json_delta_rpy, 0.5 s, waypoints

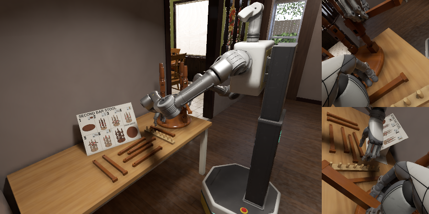R 488 -22 826, -2 -1 -100, 75 66 -3, 14, tips 16 33 134, 24 63 136, 6 64 135, -11 63 131. L 595 204 743, 0 0 -100, 7 100 0, 70, tips 12 -8 134, 25 -94 135, 6 -94 135, -11 -94 131. Base. Camera -198 1210 1411, 56 -73 -39, -80 -60 -4

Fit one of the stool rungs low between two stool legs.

{"right": {"position": {"x": 3.9, "y": -5.6, "z": -0.5}, "rotation": {"roll": -0.1, "pitch": 0.0, "yaw": -0.2}, "grip": 0.00, "thumb": {"thumb_x": -1.0, "thumb_y": 29.0, "thumb_z": -11.0}, "index": {"index_x": -2.0, "index_y": -17.4, "index_z": -7.2}, "middle": {"middle_x": -0.1, "middle_y": -7.3, "middle_z": -3.9}, "ring": {"ring_x": -0.4, "ring_y": -4.0, "ring_z": -1.8}}, "left": {"position": {"x": -0.1, "y": -0.7, "z": 0.3}, "rotation": {"roll": -0.5, "pitch": 0.1, "yaw": 0.4}, "grip": 0.68, "thumb": {"thumb_x": -0.5, "thumb_y": 1.0, "thumb_z": 0.6}, "index": {"index_x": 0.0, "index_y": -0.1, "index_z": 0.0}, "middle": {"middle_x": 0.1, "middle_y": 0.2, "middle_z": 0.3}, "ring": {"ring_x": 0.0, "ring_y": -0.7, "ring_z": 0.0}}, "base": {"forward": 0.1, "left": -0.7, "turn_left": 0.0}}
